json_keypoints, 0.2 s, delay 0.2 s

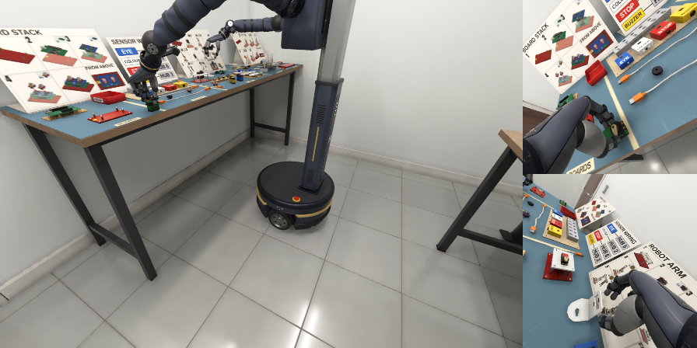R 705 -86 975, 15 21 -97, 55 80 26, 34, tips 15 22 125, 24 71 125, 6 71 125, -10 40 66, -22 39 59. L 412 649 887, 0 0 -100, -100 -4 0, 15, tips 15 -31 124, 23 -61 125, 6 -61 125, -10 -41 60, -21 -40 55. Base. Camera -370 1202 1127, 39 -73 -55, -88 -48 2
{"right": {"points": [686.9, -111.3, 1090.8, 690.2, -107.5, 968.0, 719.5, -64.8, 981.8], "thumb": [14.8, 22.3, 124.6], "index": [24.0, 70.9, 125.5], "middle": [6.0, 70.9, 125.1], "ring": [-10.1, 40.3, 65.9], "little": [-21.8, 39.5, 59.4]}, "left": {"points": [412.5, 648.7, 1007.2, 394.5, 647.8, 887.3, 429.4, 649.2, 887.1], "thumb": [14.9, -31.4, 124.0], "index": [23.3, -61.1, 125.4], "middle": [5.9, -61.4, 125.0], "ring": [-9.9, -40.6, 60.5], "little": [-20.8, -40.0, 54.7]}, "base": [0.0, 0.0, 0.000]}

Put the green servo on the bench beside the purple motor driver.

{"right": {"points": [687.0, -111.5, 1090.8, 690.3, -107.7, 967.9, 719.5, -65.1, 981.7], "thumb": [14.8, 23.2, 124.1], "index": [23.5, 70.0, 125.0], "middle": [5.9, 71.0, 125.0], "ring": [-10.1, 40.2, 65.8], "little": [-21.7, 39.6, 59.2]}, "left": {"points": [421.8, 645.9, 1027.1, 411.0, 645.3, 907.1, 431.5, 646.1, 907.0], "thumb": [16.9, -50.0, 117.8], "index": [21.9, -51.2, 122.2], "middle": [5.5, -51.9, 121.1], "ring": [-9.9, -41.7, 56.5], "little": [-21.1, -40.8, 52.1]}}
